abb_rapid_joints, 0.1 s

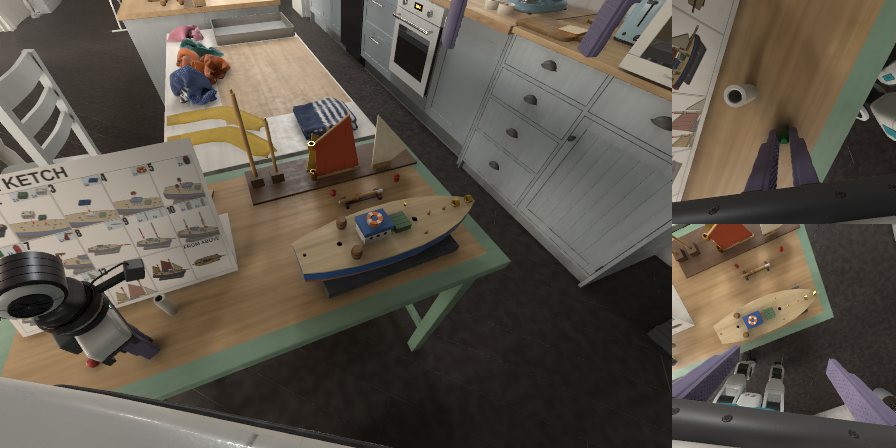R joints 123 16 -89 57 -67 115 -133, 501 -121 474, 0 0 -100, 0 -100 0, 128. L joints 67 96 -107 132 63 -60 13, 237 391 17, 1 0 -100, -49 -87 0, 15. Torso joints 409. Base. Head 9 51. Camera 145 12 572, 62 10 -77, 16 -99 0
T_ROB_R: MoveAbsJ [123.0,15.6,-88.8,57.3,-67.1,114.9,-132.9], vmax, fine, tool0;
T_ROB_R: g_MoveTo 128.0;
T_ROB_L: MoveAbsJ [67.4,96.2,-106.7,131.7,63.2,-59.6,13.2], vmax, fine, tool0;
T_ROB_L: g_MoveTo 15.3;
Set_torso [408.5];
Set_base [0.0,0.0,0.0];
Set_head [9.4,50.7];

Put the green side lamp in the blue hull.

T_ROB_R: MoveAbsJ [123.0,15.7,-88.8,57.3,-67.1,114.9,-132.9], vmax, fine, tool0;
T_ROB_L: MoveAbsJ [67.8,96.9,-106.0,132.3,63.9,-60.5,12.8], vmax, fine, tool0;
T_ROB_L: g_MoveTo 11.4;
